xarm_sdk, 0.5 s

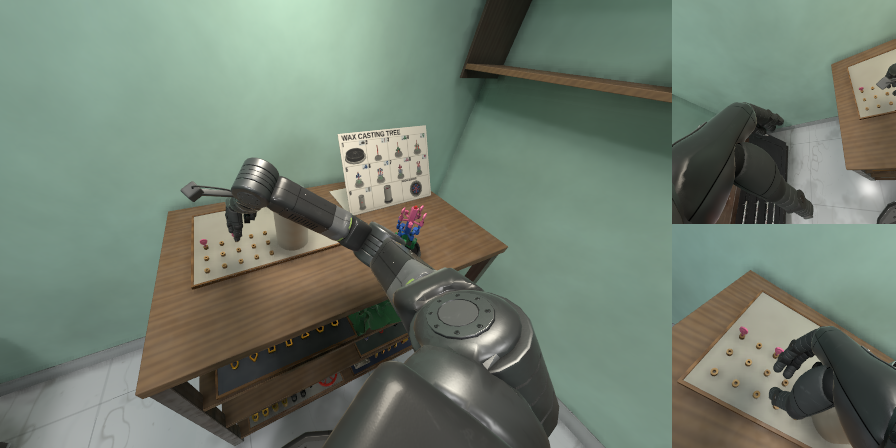R 556 -237 126, 8 20 -98, 94 -35 0, 18, tips 15 30 124, 23 64 126, 6 63 125, -10 40 66, -21 39 60. L 367 50 510, 0 1 -100, -100 0 0, 96, tips 15 12 123, 21 -106 124, 4 -106 125, -13 -107 122, -28 -104 102. Head -49 37. Camera 97 -67 529, 47 -60 -64, -75 -66 6
right.set_servo_cartesian([555.5, -237.3, 125.8, 180.0, -12.4, 69.6])
right.set_gripper_position(160)
right.move_thumb(15.4, 30.4, 124.1)
right.move_index(23.4, 63.5, 125.5)
right.move_middle(6.1, 63.4, 125.1)
right.move_ring(-9.8, 40.0, 65.9)
right.move_little(-21.4, 38.8, 59.7)
left.set_servo_cartesian([367.4, 50.3, 510.1, 179.8, 0.3, -90.1])
left.set_gripper_position(850)
left.move_thumb(15.3, 12.0, 123.1)
left.move_index(21.1, -105.7, 124.2)
left.move_middle(4.0, -106.2, 125.3)
left.move_ring(-12.5, -106.9, 121.5)
left.move_little(-28.1, -104.4, 102.2)
head.move(-48.9, 36.6)

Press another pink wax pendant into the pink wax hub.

right.set_servo_cartesian([661.4, -197.1, 90.9, 180.2, -14.7, 66.7])
right.move_thumb(15.5, 30.7, 124.1)
right.move_index(23.4, 63.1, 125.5)
right.move_middle(6.1, 62.9, 125.0)
right.move_ring(-9.9, 40.4, 65.1)
